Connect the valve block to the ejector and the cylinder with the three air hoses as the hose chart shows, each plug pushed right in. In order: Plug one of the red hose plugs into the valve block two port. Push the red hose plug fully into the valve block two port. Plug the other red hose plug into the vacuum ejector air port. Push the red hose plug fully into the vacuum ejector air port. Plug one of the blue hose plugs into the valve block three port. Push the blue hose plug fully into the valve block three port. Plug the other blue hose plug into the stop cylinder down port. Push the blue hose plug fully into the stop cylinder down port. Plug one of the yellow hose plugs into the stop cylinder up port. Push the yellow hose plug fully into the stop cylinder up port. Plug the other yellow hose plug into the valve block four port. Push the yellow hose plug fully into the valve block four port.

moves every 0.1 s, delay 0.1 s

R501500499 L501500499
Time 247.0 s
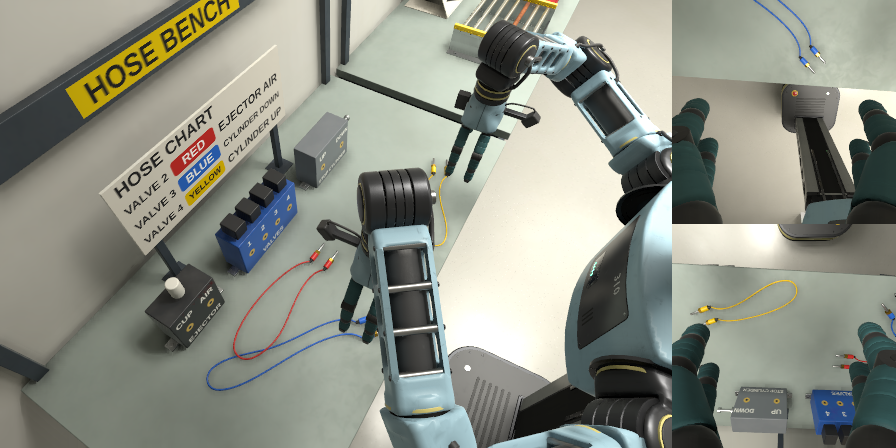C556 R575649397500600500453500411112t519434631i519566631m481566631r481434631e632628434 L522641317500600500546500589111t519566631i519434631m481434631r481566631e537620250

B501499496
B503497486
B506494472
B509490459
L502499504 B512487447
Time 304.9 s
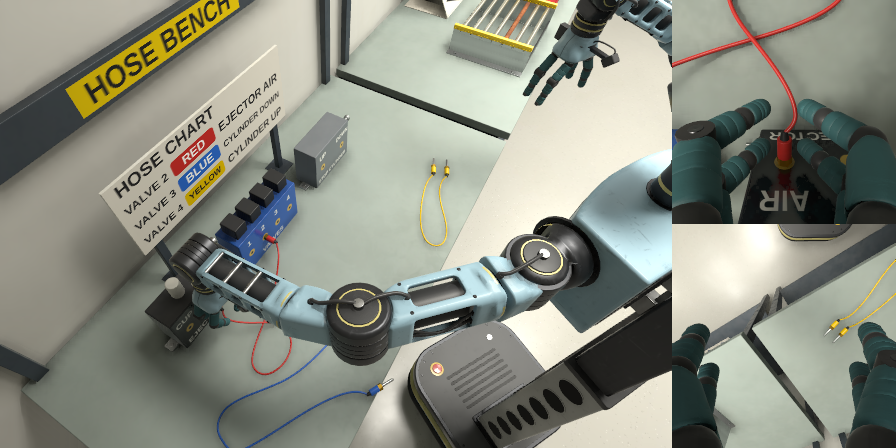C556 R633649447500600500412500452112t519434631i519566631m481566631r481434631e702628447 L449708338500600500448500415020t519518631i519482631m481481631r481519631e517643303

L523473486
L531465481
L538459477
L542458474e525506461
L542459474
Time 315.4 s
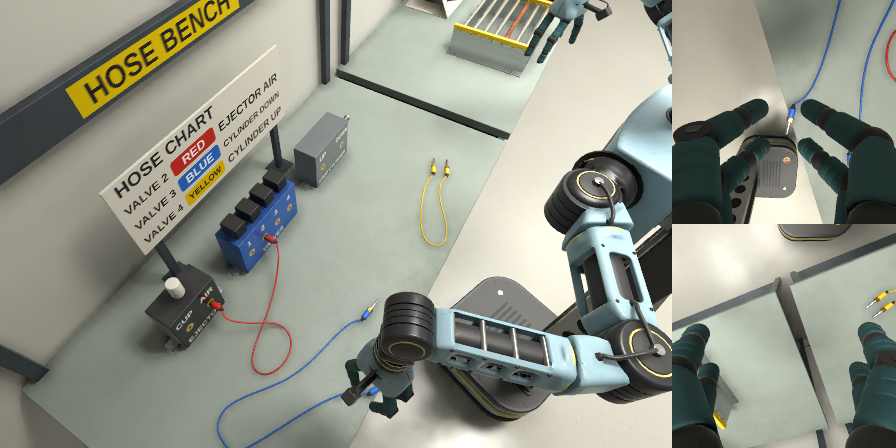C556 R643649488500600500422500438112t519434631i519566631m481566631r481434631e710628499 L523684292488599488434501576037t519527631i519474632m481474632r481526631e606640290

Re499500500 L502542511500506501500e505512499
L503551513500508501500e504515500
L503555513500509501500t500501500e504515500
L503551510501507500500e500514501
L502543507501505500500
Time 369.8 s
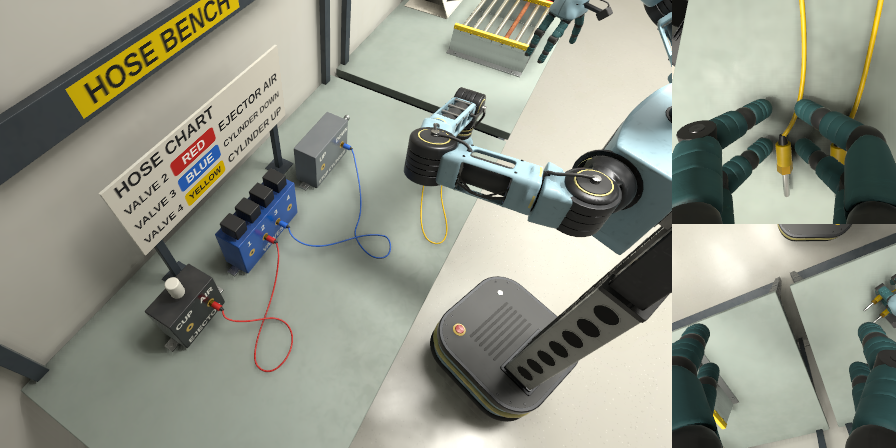C556 R643649488500600500422500438112t519434631i519566631m481566631r481434631e710628499 L589723447497599483401500516013t519514631i519485631m481484631r481516631e554648392

Lt500495500i500504500r500495500
Lt500495500i500504500m500505500
Lt500495500i500504500m500499500r500501500
Lt500495500i500504500r500501500
Lt500495500i500504500
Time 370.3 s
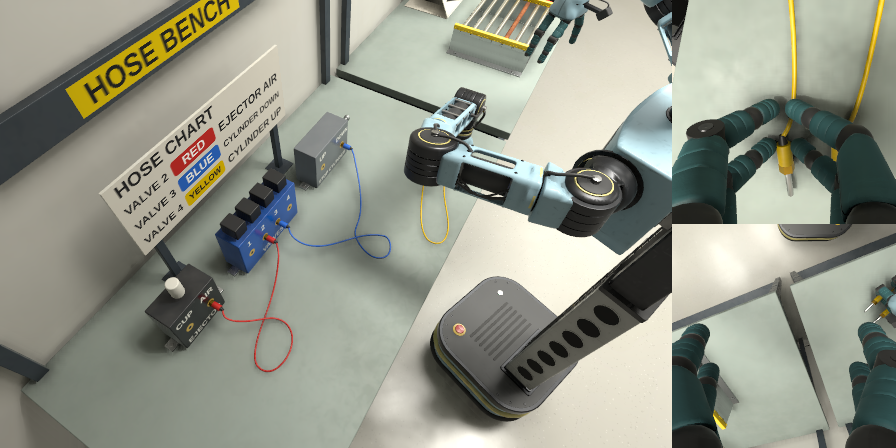C556 R643649488500600500422500438112t519434631i519566631m481566631r481434631e710628499 L589723447498599484401500516001t519507631i519490631m481486631r481514631e554648392

Lt500494499i500505500
Lt500495500i500505500
Li500506500
L500502498t500496499i500507499
L500501498i500509499
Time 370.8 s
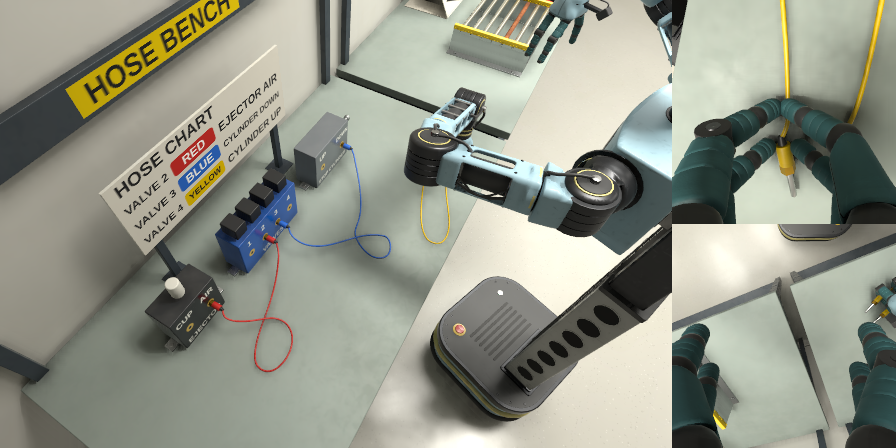C556 R643649488500600500422500438112t519434631i519566631m481566631r481434631e710628499 L589723447498599484401500516000t519504633i519491633m481486631r481514630e554648392

L500500498t500493497i500508496m500503499r500497499e501498502
L500497498t500490495i500513493m500509497r500492497e500495501
L500494498t500487493i500517490m500513495r500487495
L500488499i500517491
L501483499t500488494
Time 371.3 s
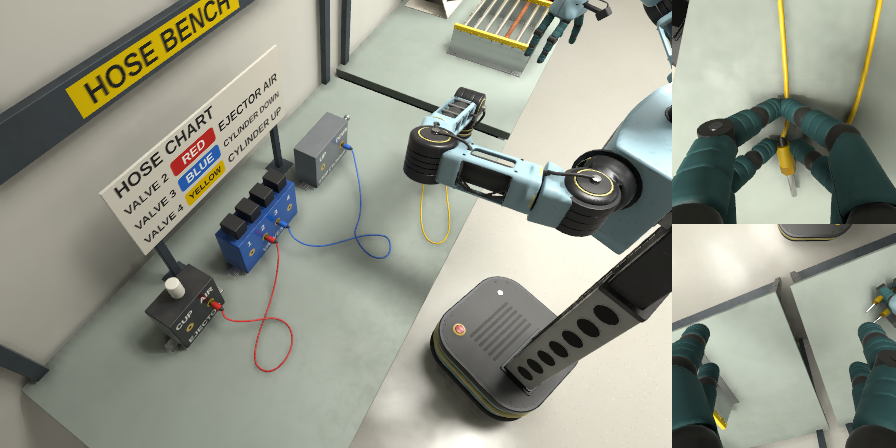C556 R643649488500600500422500438112t519434631i519566631m481566631r481434631e710628499 L588722447497599483401500516000t519503632i519492632m481487630r481512630e554646392

L501479499
L501477499
L500483499
L500491499
hold
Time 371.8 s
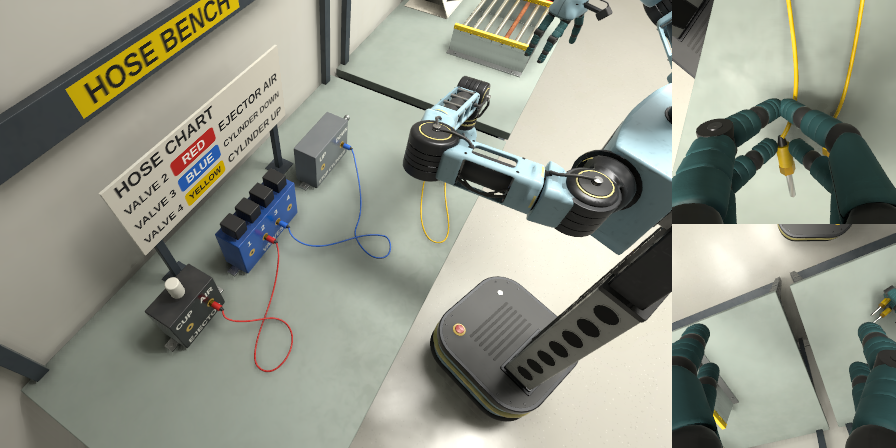C556 R643649488500600500422500438112t519434631i519566631m481566631r481434631e710628499 L588714447497599483401500516000t519503632i519492632m481487630r481512630e553643391

hold
L500490499500498500500
L498480498500495500500
L491471495500490500500
L480470491500485500500
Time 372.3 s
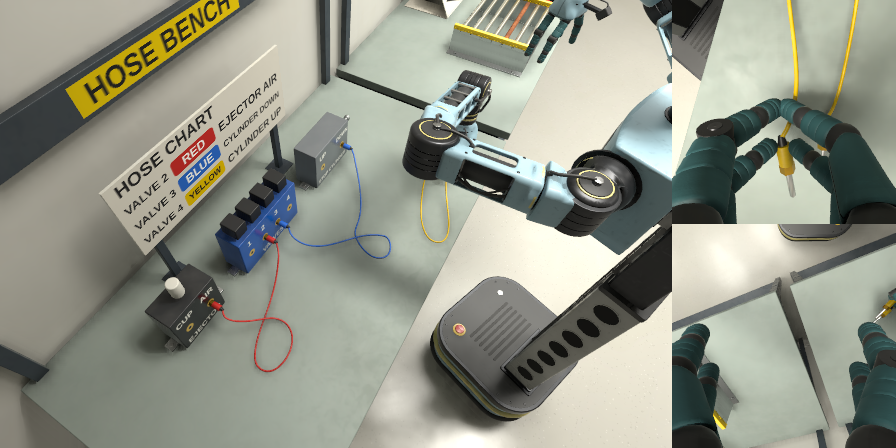C556 R643649488500600499422500438112t519434631i519566631m481566631r481434631e710628499 L588708446498599483401500510000t519503632i519492632m481487630r481512630e553641389

L463479486500480500500
L448490482500477500500
L439499479500475500500
L436502478500474500500
L436502477499474501500
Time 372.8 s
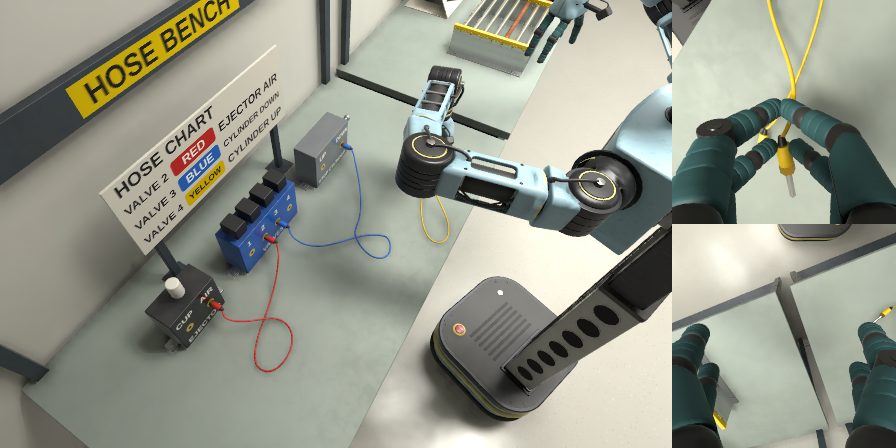C556 R643649488500600500422500438112t519434631i519566631m481566631r481434631e710628499 L566703439505599484403501476000t519503632i519492632m481487630r481512630e547639374

L436502477499474501500
L436502477500474501500
L437502478500474501500e498500482
L438503480500475501500e499499488
L440504485500477501500
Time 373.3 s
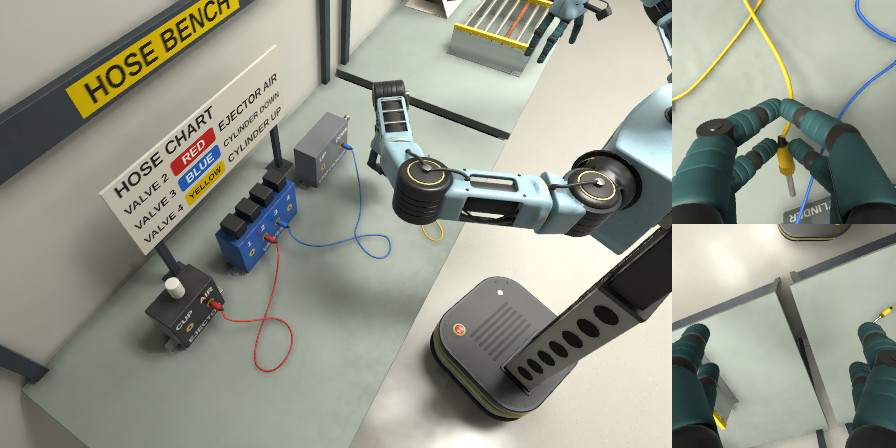C556 R643649488500600500422500438112t519434631i519566631m481566631r481434631e710628499 L538704430511598486420501440000t519503632i519492632m481487630r481511630e545640363

L448509494500482501500
L458512503500488501500
L472513508500493501500
L483510509
L493506506500499502500
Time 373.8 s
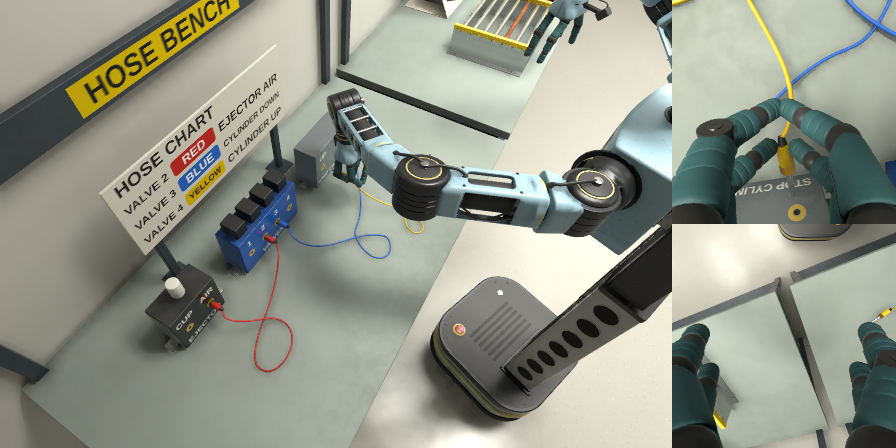C556 R643649488500600500422500438112t519434631i519566631m481566631r481434631e710628499 L520709430514598489433501426000t519503632i519492632m481487630r481511630e546642369

L498502503
hold
hold
hold
hold
